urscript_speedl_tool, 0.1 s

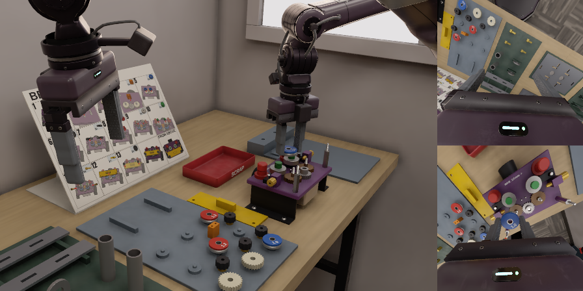R 177 393 963, 0 100 0, 88 0 48, 39. L -154 237 551, 11 99 9, -22 11 -97, 110. Base. Camera 541, 1 38 93, 100 -3 0

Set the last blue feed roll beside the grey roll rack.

speedl(in_tool([-0.093, -0.284, 0.023, -0.01, -0.01, -0.71]), a=5) # right
rq_move(178) # right
speedl(in_tool([-0.002, 0.006, 0.000, 0.00, 0.00, 0.00]), a=5) # left
rq_move(0) # left
set_base([0.000, 0.000, 0.00])
